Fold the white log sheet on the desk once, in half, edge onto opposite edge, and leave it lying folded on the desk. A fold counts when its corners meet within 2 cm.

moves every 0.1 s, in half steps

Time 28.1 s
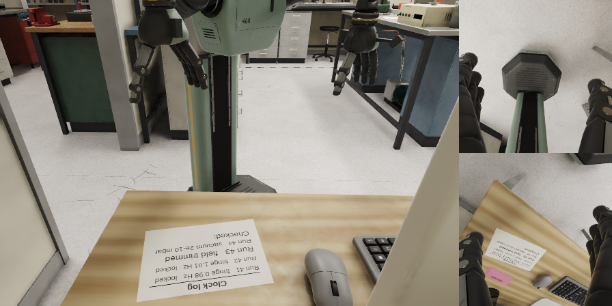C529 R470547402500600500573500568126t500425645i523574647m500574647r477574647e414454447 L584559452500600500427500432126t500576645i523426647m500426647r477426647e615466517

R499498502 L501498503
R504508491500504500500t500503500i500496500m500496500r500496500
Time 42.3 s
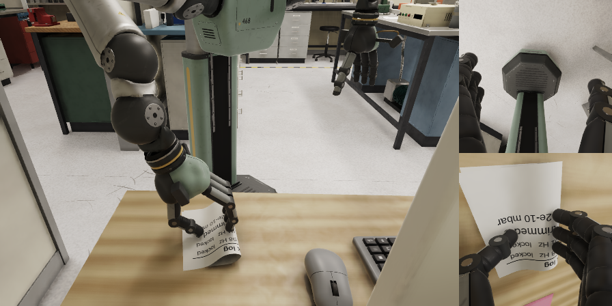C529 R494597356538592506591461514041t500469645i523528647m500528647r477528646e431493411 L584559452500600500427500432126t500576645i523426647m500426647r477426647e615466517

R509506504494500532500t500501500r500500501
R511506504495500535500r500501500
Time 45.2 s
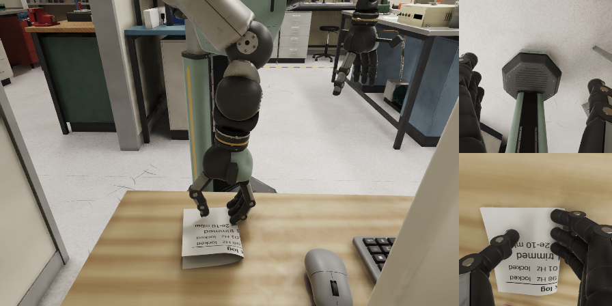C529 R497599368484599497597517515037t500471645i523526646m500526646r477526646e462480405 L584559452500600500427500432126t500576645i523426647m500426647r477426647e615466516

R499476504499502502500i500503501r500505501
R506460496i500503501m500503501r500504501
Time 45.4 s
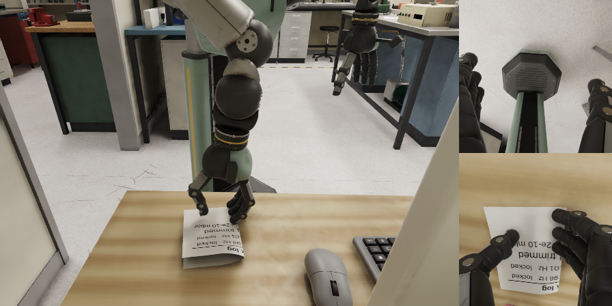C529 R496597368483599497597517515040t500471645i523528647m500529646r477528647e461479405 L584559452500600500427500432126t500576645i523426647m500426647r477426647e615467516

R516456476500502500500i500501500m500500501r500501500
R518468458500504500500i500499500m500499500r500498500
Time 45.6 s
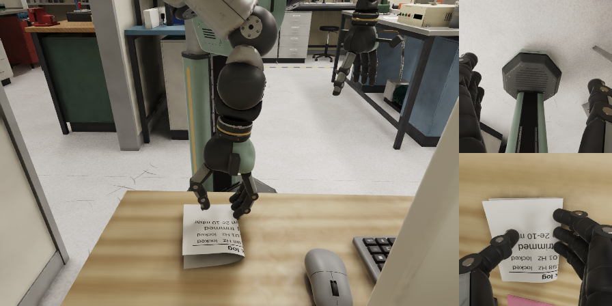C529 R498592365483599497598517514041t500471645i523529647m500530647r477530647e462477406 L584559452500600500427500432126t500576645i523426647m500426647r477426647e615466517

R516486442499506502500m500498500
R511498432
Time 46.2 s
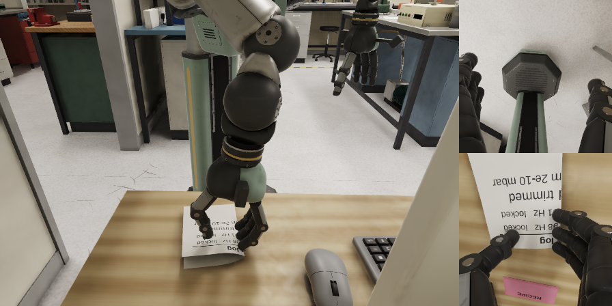C529 R500593346483598499598517511039t500471645i523528647m500528647r477528647e476484403 L584559452500600500427500432126t500576645i523426647m500426647r477426647e615466517

R494524498e518512498
R499522504e525502501
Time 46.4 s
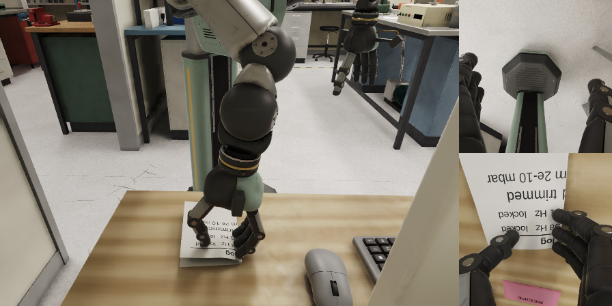C529 R499596346483598498598517511039t500471645i523528647m500528647r477528647e477485403 L584559452500600500427500432126t500576645i523426647m500426647r477426647e615466517

R500518504e527500502
R499512504e521502502
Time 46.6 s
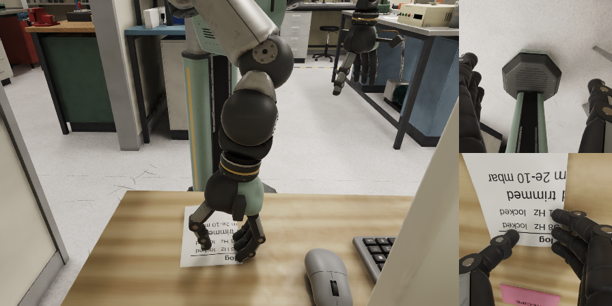C529 R499598346483598498598517511038t500471645i523527646m500527646r477527646e480484404 L584559452500600500427500432126t500576645i523426647m500426647r477426647e615466517

R497510503
hold
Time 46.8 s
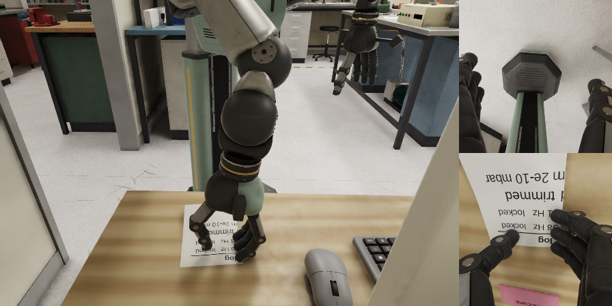C529 R500598346483599498598517511037t500471645i523526646m500526646r477526646e480483404 L584559452500600500427500431126t500576645i523426647m500426647r477426647e615467517

Ri500502501m500503501r500503501
hold
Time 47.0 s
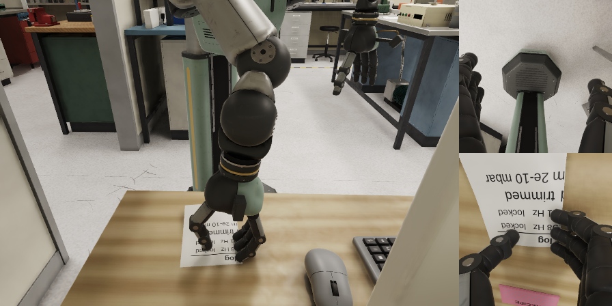C529 R500598346484599498598516511037t500471645i523526646m500526646r477526646e480483404 L584559452500600500427500432126t500576645i523426647m500426647r477426647e615467516

R497502503t500497500i500505501m500506501r500506501
R496488505496502499500i500507501m500508501r500508501
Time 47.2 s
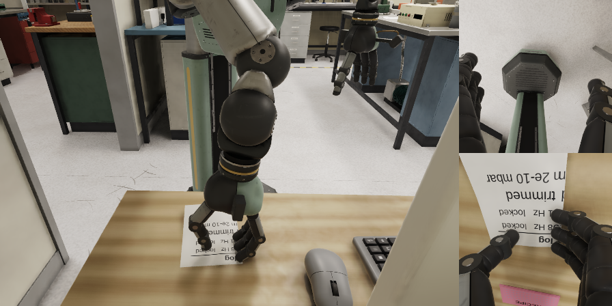C529 R499598346484599498598516511040t500470645i523528647m500528647r477528646e480483404 L584559452500600500427500432126t500576645i523426647m500426647r477426647e615467516

R496468509493500495500r500507501
R496446516490500494500t500495500i500506500m500506500r500506500
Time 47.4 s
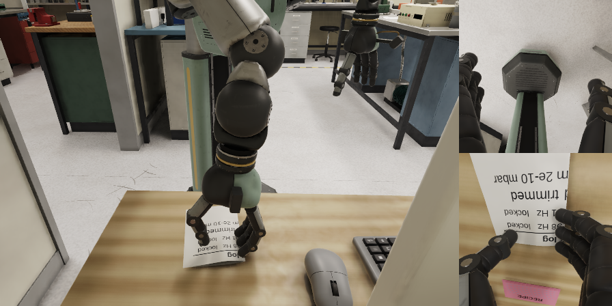C529 R499594346486599495598514510046t500469645i523532647m500533647r477533647e476480405 L584559451500600500427500432126t500576645i523426647m500426647r477426647e615467516

R494432526488500491500t500497500i500501500m500501500r500501500
R492430538487500491500t500494500i500503500m500503500r500503500
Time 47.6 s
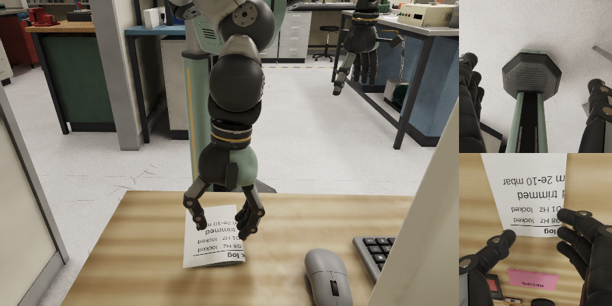C529 R498587349490599490599511510050t500466645i523534647m500534647r477534647e469474407 L584559452500600500427500432126t500576645i523426647m500426647r477426647e615466517

R489432550487500489500t500497500i500501500m500501500r500501500
R487436561487500489500t500494500i500505500m500504500r500504500
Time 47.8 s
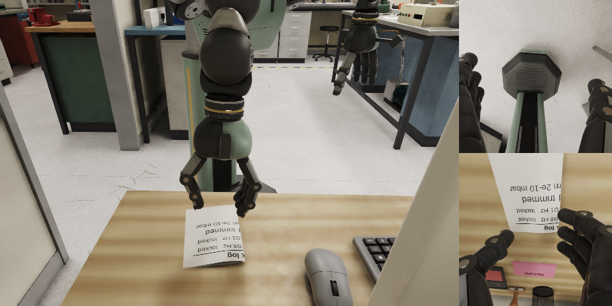C529 R497580355494599485599507509053t500464645i523534647m500535647r477535647e459468410 L584559452500600500427500432126t500576645i523426647m500426647r477426647e615466517

R488442570487500489500t500498500i500502500m500501500r500501500
R487448579488502491500t500495500i500505500m500504500r500504500
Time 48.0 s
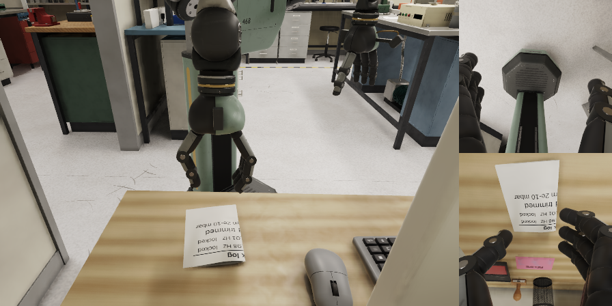C529 R496574363499598480600503509056t500462645i523537647m500536647r477536647e448464415 L584559452500600500427500432126t500576645i523426647m500426647r477426647e615467517

R485458578490502492500t500498500i500502500m500502500r500502500e427482538
R487466572492500493500t500495500i500505500m500505500r500505500
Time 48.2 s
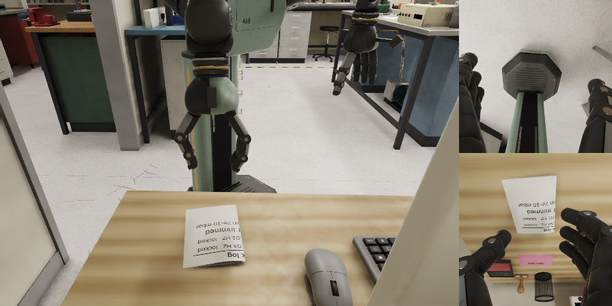C529 R494570371502597476600500508059t500461645i523538647m500538647r477538647e439462419 L584559452500600500427500432126t500576645i523426647m500426647r477426647e615466517

R490476558493500495500t500493500i500507500m500507500r500507500
R495488530t500492500i500507500m500507500r500507500
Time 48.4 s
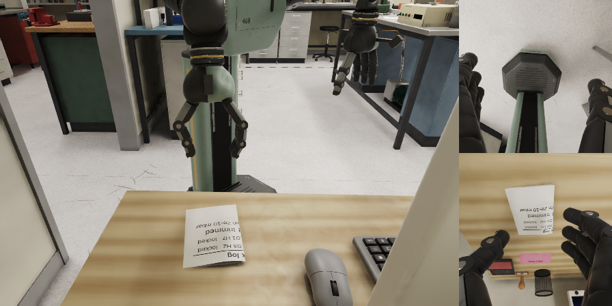C529 R493568376503596474600499508066t500457645i523542647m500542647r477542647e433461423 L584559452500600500427500431126t500576645i523426647m500426647r477426647e615466517

Rt500494500
hold
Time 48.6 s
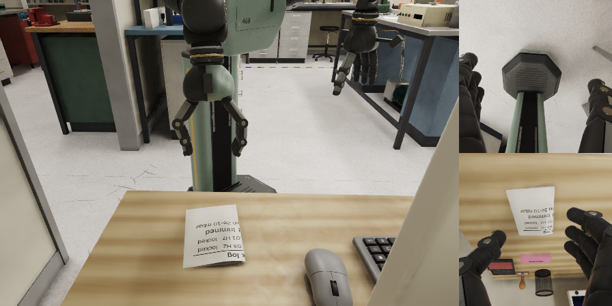C529 R493568376503596474600499508073t500454645i523545647m500544647r477545647e433461423 L584559452500600500427500432126t500576645i523426647m500426647r477426647e615467517

hold
hold
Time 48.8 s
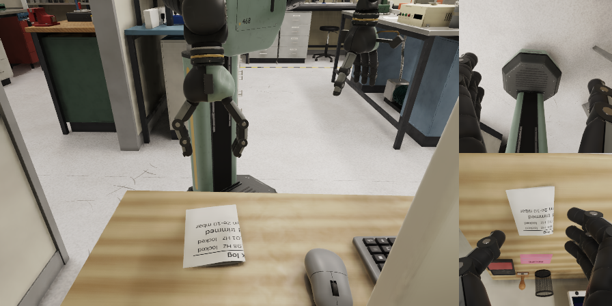C529 R493568376503597474600499508074t500453645i523545647m500545647r477545647e433461423 L584559452500600500427500432126t500576645i523426647m500426647r477426647e615467517

hold
hold
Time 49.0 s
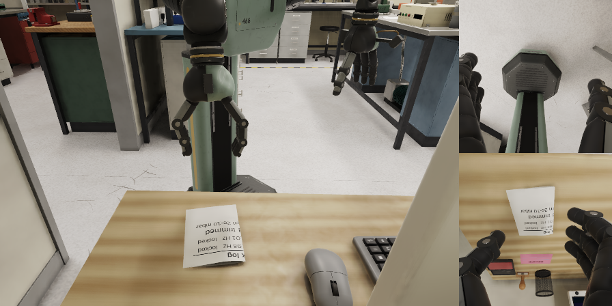C529 R493568376503597474600499508074t500453645i523545647m500545647r477545647e433461423 L584559452500600500427500432126t500576645i523426647m500426647r477426647e615466517

hold
hold
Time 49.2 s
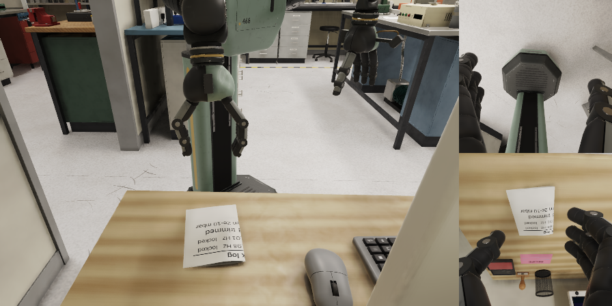C529 R493568376503597474600499508074t500453645i523545647m500545647r477545647e433461423 L584559452500600500427500432126t500576645i523426647m500426647r477426647e615466517

hold
hold
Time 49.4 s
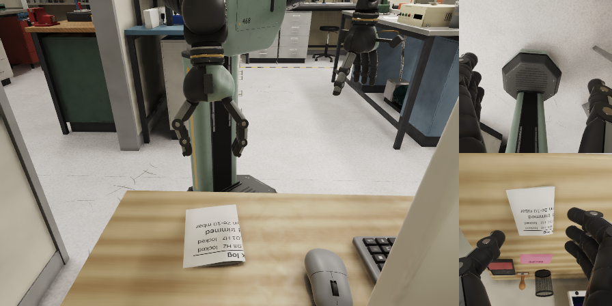C529 R493568376503597474600499508074t500453645i523545647m500545647r477545647e433461423 L584559452500600500427500432126t500576645i523426647m500426647r477426647e615466517

hold
